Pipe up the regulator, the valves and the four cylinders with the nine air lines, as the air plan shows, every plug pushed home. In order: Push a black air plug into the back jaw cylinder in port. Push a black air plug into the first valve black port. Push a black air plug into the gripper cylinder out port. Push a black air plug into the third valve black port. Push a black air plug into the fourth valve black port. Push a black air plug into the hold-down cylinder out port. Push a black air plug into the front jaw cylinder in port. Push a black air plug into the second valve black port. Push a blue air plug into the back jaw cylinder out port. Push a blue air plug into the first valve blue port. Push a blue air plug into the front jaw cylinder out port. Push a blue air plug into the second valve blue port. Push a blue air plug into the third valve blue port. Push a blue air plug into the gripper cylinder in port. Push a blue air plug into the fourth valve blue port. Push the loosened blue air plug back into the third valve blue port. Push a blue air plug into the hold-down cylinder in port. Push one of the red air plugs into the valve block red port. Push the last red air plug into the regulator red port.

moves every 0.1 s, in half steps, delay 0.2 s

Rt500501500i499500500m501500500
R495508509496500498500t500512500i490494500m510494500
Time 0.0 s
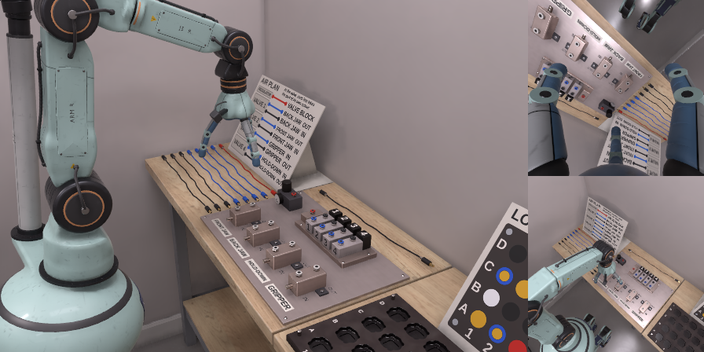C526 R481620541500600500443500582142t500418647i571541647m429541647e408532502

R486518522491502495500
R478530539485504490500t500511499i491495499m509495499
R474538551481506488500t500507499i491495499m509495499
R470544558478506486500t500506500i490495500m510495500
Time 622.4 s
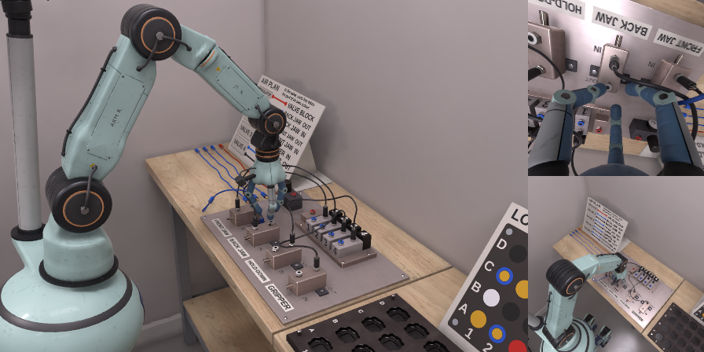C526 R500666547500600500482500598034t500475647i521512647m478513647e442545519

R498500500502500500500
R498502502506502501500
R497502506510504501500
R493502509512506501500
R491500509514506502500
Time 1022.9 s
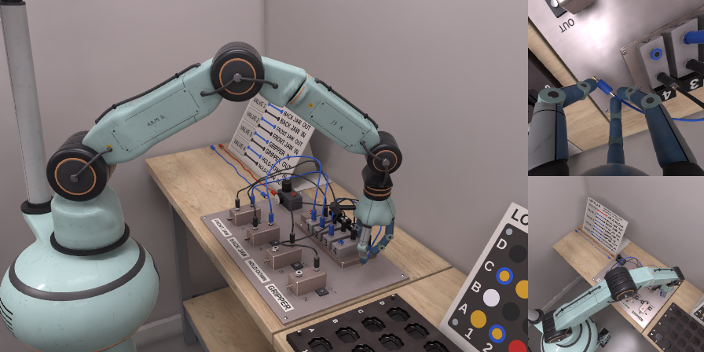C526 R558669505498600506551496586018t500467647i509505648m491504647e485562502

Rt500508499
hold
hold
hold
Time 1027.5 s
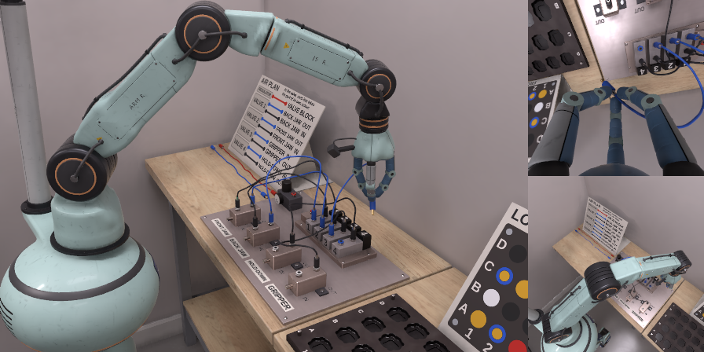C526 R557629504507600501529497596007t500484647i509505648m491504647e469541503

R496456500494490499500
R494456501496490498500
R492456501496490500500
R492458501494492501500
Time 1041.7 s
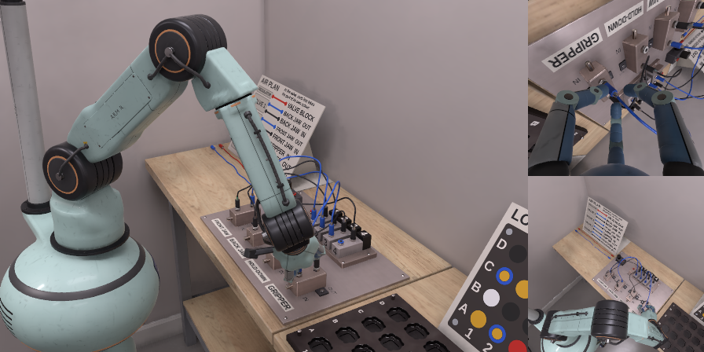C526 R516663487514578561542439567026t500479646i518511646m482511647e465542474

R500502504479510508500
R500502504479510508500
R500502504477510509500
R501502506477508511500
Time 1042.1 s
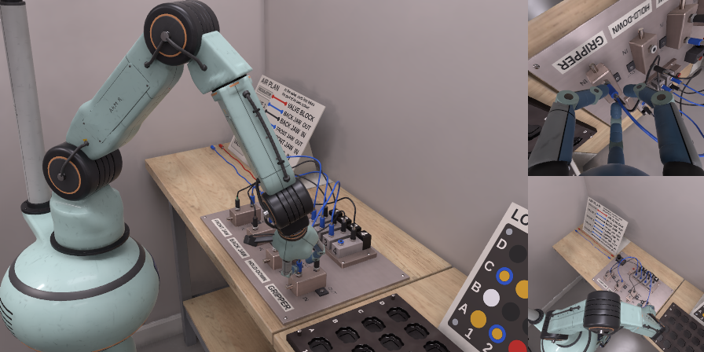C526 R516664488513587547550453572025t500479646i518511646m482511647e463537480

R501502506477510511500
R500502504477510509500
R500502504479510508500
R500502504479510508500
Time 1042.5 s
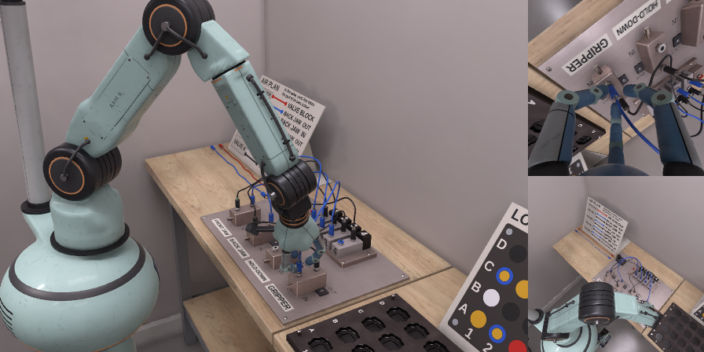C526 R515664488509595529559472575025t500479646i518511646m482511647e461535487

R500502504477510509500
R500502504477510509500
R501502506477510509500
R501502506479508508500
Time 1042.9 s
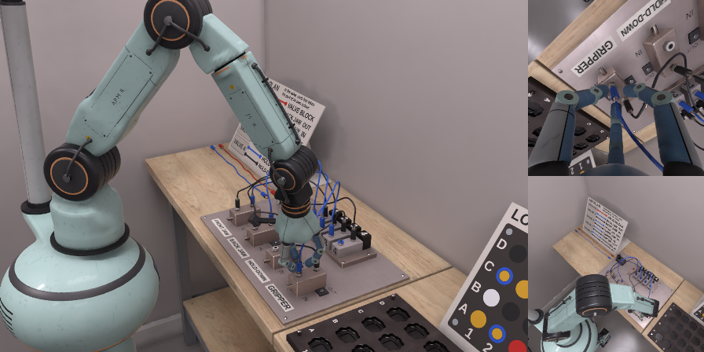C526 R515665488505599514566486574025t500479646i518511646m482511647e461534492

R500502504483508508500
R502502502489506505500
hold
R500500500498500500500
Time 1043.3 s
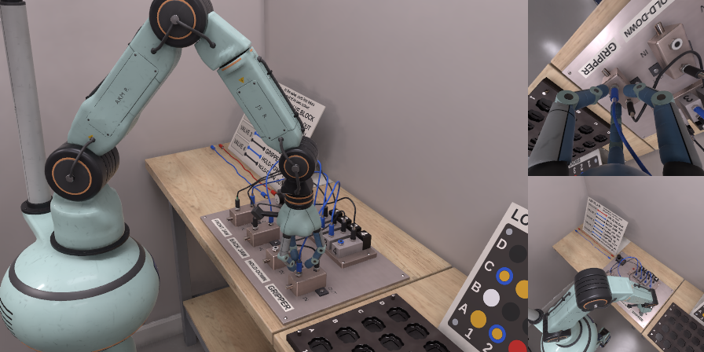C526 R516665489500600501570499571025t500479646i518511646m482511647e462534496

hold
R498500500
hold
hold
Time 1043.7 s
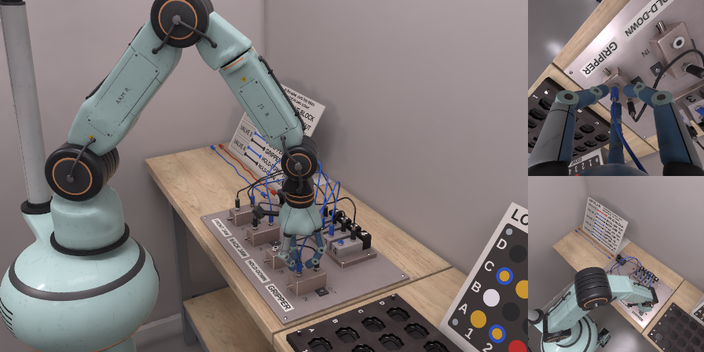C526 R515665489500600501570499571025t500479646i518511646m482511647e462534497

hold
Rt500504500i496498500m505497500
hold
Rt500504500i496497500
Rt500504500i496497500m505497499
Rt500504500i496497500m505497499
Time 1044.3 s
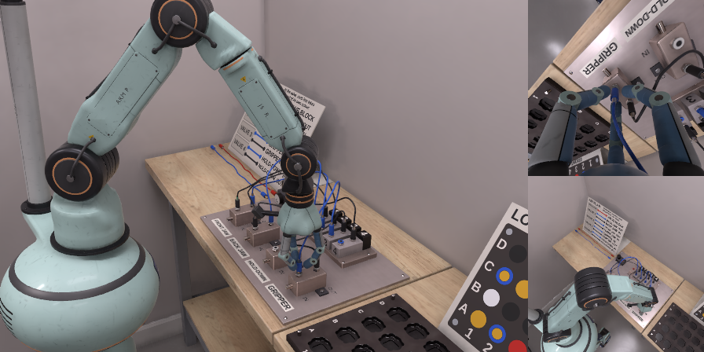C526 R515665489500600501570499571017t500483646i515509646m486508647e462534497

Rt500504500i496498500m505497500
Ri496498500m500499500
Rt500499500i496498500
Rt500501500i499500500m502498499
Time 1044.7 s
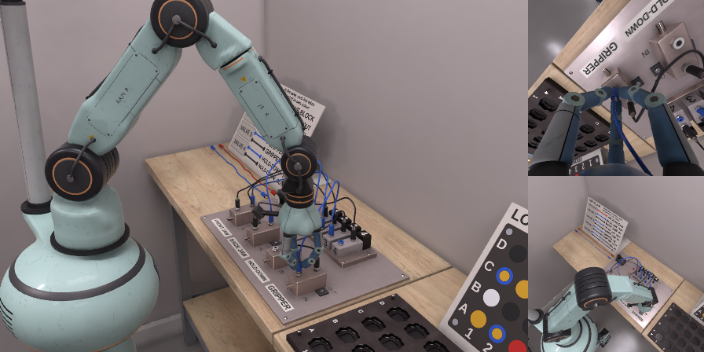C526 R515665489500600501570499571010t500486647i511506647m489507648e462534497

R498502498t500510495i489493493m515491492
Rt500518490i480488485m524486484
R498502498t500519489i479487484m524486483
R498502498t500520488i477486482m526484480
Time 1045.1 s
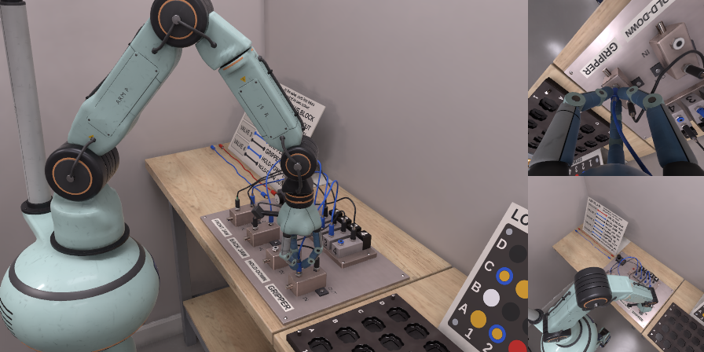C526 R515665489500600501570499571007t500487646i509505646m490507647e462534497

Rt500522487i475485480m528482478
R498500498t500523486i473483477m530480475
hold
R498502498
R498504498
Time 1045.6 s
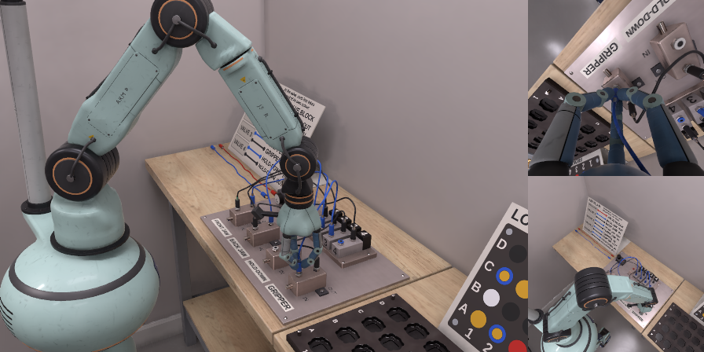C526 R515665489501600501570499571006t500488646i508505646m491507646e462534497

R498506498
R498510498
R498512498
R498514498
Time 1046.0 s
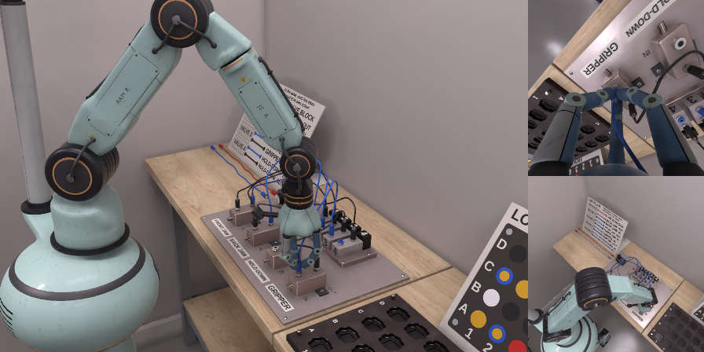C526 R515666489501600501570499571005t500488646i508505645m491507646e462534497

R498516498
R498518498
R498522498
R498524498
